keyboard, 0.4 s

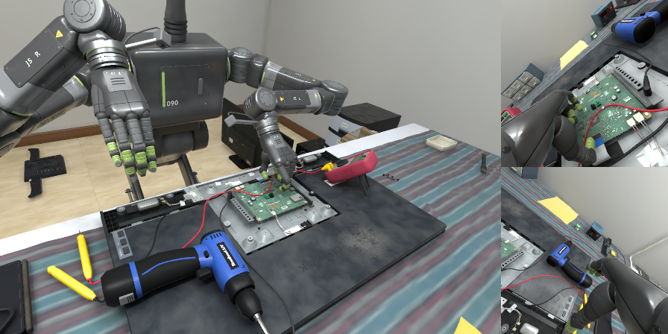R -178 254 439, 0 100 0, 55 0 -84, 96, tips 15 -12 123, 21 106 124, 4 106 125, -13 107 122, -28 104 102. L 99 437 622, 5 100 -7, -54 9 83, 37, tips 15 -11 112, 15 -82 112, 6 -43 74, -10 -40 66, -21 -39 60. Camera 477, 4 53 85, 100 -8 0

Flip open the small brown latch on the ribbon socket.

L> r2 x6 thumb 0 -1 -1
